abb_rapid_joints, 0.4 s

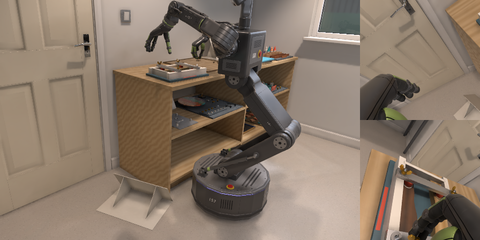R joints 103 55 -88 133 87 -61 29, 360 -93 956, -1 -1 -100, 60 80 -1, 7, tips 16 34 125, 24 54 125, 7 58 125, -10 43 56, -22 42 51. L joints 67 121 -38 125 110 -72 15, 282 433 1057, 0 0 -100, -100 0 0, 96, tips 15 12 123, 21 -106 124, 4 -106 125, -13 -107 122, -28 -104 102. Torso joints 322. Base. Camera -586 1580 1254, 50 -78 -37, -83 -55 3
T_ROB_R: MoveAbsJ [103.3,55.1,-88.2,132.8,87.4,-61.2,28.9], vmax, fine, tool0;
T_ROB_R: g_MoveTo 6.8;
T_ROB_R: Set_thumb [15.5,34.2,124.9];
T_ROB_R: Set_index [23.9,54.3,125.3];
T_ROB_R: Set_middle [7.1,57.9,125.4];
T_ROB_R: Set_ring [-10.1,42.7,56.0];
T_ROB_R: Set_little [-21.8,41.9,51.1];
T_ROB_L: MoveAbsJ [66.8,120.7,-38.0,125.3,109.7,-72.0,14.5], vmax, fine, tool0;
T_ROB_L: g_MoveTo 96.0;
T_ROB_L: Set_thumb [15.1,12.0,123.1];
T_ROB_L: Set_index [21.1,-105.7,124.2];
T_ROB_L: Set_middle [4.0,-106.2,125.3];
T_ROB_L: Set_ring [-12.5,-106.9,121.5];
T_ROB_L: Set_little [-28.1,-104.4,102.2];
Set_torso [322.4];
Set_base [0.0,0.0,0.0];

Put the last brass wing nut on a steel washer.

T_ROB_R: MoveAbsJ [100.4,52.2,-89.5,134.1,82.3,-59.1,31.5], vmax, fine, tool0;
T_ROB_R: g_MoveTo 0.0;
T_ROB_R: Set_thumb [15.4,44.2,121.9];
T_ROB_R: Set_index [23.5,52.4,124.7];
T_ROB_R: Set_middle [6.3,50.4,121.9];
T_ROB_R: Set_ring [-10.6,42.2,56.5];
T_ROB_R: Set_little [-21.2,41.1,51.8];
T_ROB_L: MoveAbsJ [66.9,120.7,-38.1,125.3,109.7,-72.0,14.5], vmax, fine, tool0;
Set_base [-0.1,-0.1,0.0];
